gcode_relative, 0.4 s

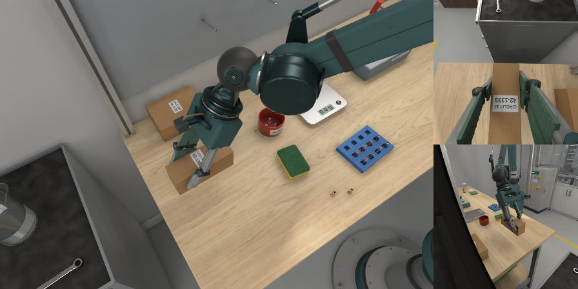R 615 688 140, -1 51 -86, 100 0 -1, 58. Camera 275 771 800, 47 -24 -85, -52 -85 -5

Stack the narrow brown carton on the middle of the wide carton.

G91 G1 X91.7 Y-18.6 Z-1.6 A0.0 B0.0 C0.0 S44.7
